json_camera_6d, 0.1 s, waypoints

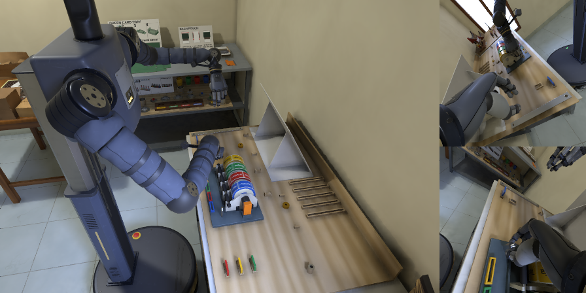R -38 81 1236, 0 78 62, 12 -62 78, 6, tips 16 32 124, 16 60 125, 7 45 63, -11 43 56, -21 41 51. L -20 -220 1389, 1 79 62, -20 -60 77, 21, tips 15 -29 125, 24 -65 126, 6 -65 126, -10 -40 66, -21 -39 60. Base. Camera 891, -1 -79 -62
{"right": {"position": [-0.038, 0.081, 1.236], "rotation": [-0.992, -0.075, 0.099, 0.124, -0.615, 0.778], "gripper": 0.006, "thumb": [0.016, 0.032, 0.124], "index": [0.016, 0.060, 0.125], "middle": [0.007, 0.045, 0.063], "ring": [-0.011, 0.043, 0.056], "little": [-0.021, 0.041, 0.051]}, "left": {"position": [-0.020, -0.220, 1.389], "rotation": [-0.980, 0.130, -0.150, -0.198, -0.604, 0.772], "gripper": 0.021, "thumb": [0.015, -0.029, 0.125], "index": [0.024, -0.065, 0.126], "middle": [0.006, -0.065, 0.126], "ring": [-0.010, -0.040, 0.066], "little": [-0.021, -0.039, 0.060]}, "base": [0.000, 0.000, 0.000]}

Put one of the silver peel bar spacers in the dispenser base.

{"right": {"position": [-0.038, 0.085, 1.239], "rotation": [-0.992, -0.075, 0.100, 0.124, -0.615, 0.778], "gripper": 0.000, "thumb": [0.016, 0.042, 0.121], "index": [0.017, 0.050, 0.122], "middle": [0.007, 0.045, 0.062], "ring": [-0.011, 0.043, 0.056], "little": [-0.021, 0.041, 0.052]}, "left": {"position": [-0.020, -0.219, 1.389], "rotation": [-0.980, 0.130, -0.150, -0.198, -0.605, 0.772], "gripper": 0.022, "thumb": [0.015, -0.029, 0.125], "index": [0.024, -0.065, 0.126], "middle": [0.006, -0.065, 0.126], "ring": [-0.010, -0.040, 0.066], "little": [-0.021, -0.039, 0.059]}, "base": [0.000, 0.000, 0.001]}
